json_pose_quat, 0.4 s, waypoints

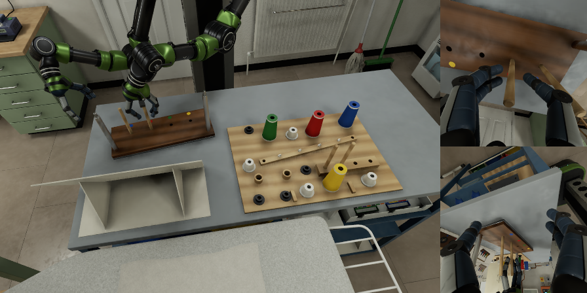R 346 -602 95, 14 39 -91, -94 33 0, 110, tips 0 -65 146, 12 62 147, -12 63 147. L 466 -361 110, 0 0 -100, 14 -99 0, 33, tips 0 25 145, 12 -26 146, -12 -26 146. Base. Camera 1207 -209 813, -59 10 -80, 21 98 -4
{"right": {"position": [0.346, -0.602, 0.095], "rotation": [0.176, -0.564, 0.797, 0.122], "gripper": 0.110, "thumb": [0.000, -0.065, 0.146], "index": [0.012, 0.062, 0.147], "middle": [-0.012, 0.063, 0.147]}, "left": {"position": [0.466, -0.361, 0.110], "rotation": [0.001, -0.997, -0.071, 0.002], "gripper": 0.033, "thumb": [0.000, 0.025, 0.145], "index": [0.012, -0.026, 0.146], "middle": [-0.012, -0.026, 0.146]}, "base": [0.000, 0.000, 0.000]}

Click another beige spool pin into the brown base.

{"right": {"position": [0.345, -0.602, 0.096], "index": [0.012, 0.063, 0.147]}, "left": {"position": [0.453, -0.359, 0.164], "rotation": [0.002, -0.997, -0.071, 0.003], "gripper": 0.039, "thumb": [0.000, 0.028, 0.145], "index": [0.012, -0.028, 0.147], "middle": [-0.012, -0.027, 0.146]}}
